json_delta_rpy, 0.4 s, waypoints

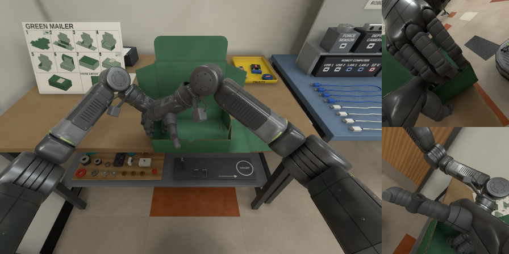R 507 91 869, 1 13 -99, -1 99 13, 62, tips 122 2 32, 21 79 126, 4 77 123, -13 81 122, -27 83 109. L 588 124 803, 5 5 -100, -1 100 5, 31, tips 15 -24 124, 21 -70 125, 4 -70 125, -12 -70 121, -28 -72 109. Base. Head 0 37. Camera 162 1 1261, 69 0 -73, 0 -100 0

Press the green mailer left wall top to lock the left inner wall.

{"right": {"position": {"x": -1.3, "y": -4.1, "z": 11.2}, "rotation": {"roll": -2.9, "pitch": 0.6, "yaw": 0.1}, "grip": 0.67, "thumb": {"thumb_x": 0.1, "thumb_y": -0.8, "thumb_z": 0.0}, "index": {"index_x": 0.6, "index_y": 2.7, "index_z": -0.7}, "middle": {"middle_x": 1.5, "middle_y": 4.3, "middle_z": 3.9}, "ring": {"ring_x": -0.1, "ring_y": 0.7, "ring_z": 0.4}, "little": {"little_x": 0.0, "little_y": 0.1, "little_z": 0.0}}, "left": {"position": {"x": 1.1, "y": 0.1, "z": -0.7}, "rotation": {"roll": -0.1, "pitch": 0.0, "yaw": -0.1}, "grip": 0.33, "thumb": {"thumb_x": 0.0, "thumb_y": 0.3, "thumb_z": 0.0}, "index": {"index_x": 0.0, "index_y": -0.1, "index_z": 0.0}, "middle": {"middle_x": 0.0, "middle_y": 0.7, "middle_z": 0.0}, "ring": {"ring_x": 0.0, "ring_y": -0.1, "ring_z": 0.0}, "little": {"little_x": 0.0, "little_y": -0.2, "little_z": 0.0}}, "base": {"forward": -0.4, "left": 0.0, "turn_left": 0.0}}
